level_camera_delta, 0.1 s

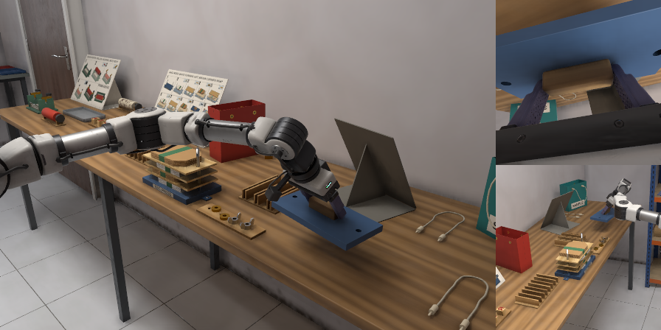R 173 422 823, 45 82 36, -61 -2 80, 80. Base. Camera 550, 0 37 93, 100 1 0

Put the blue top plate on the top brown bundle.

R466476531502499500490
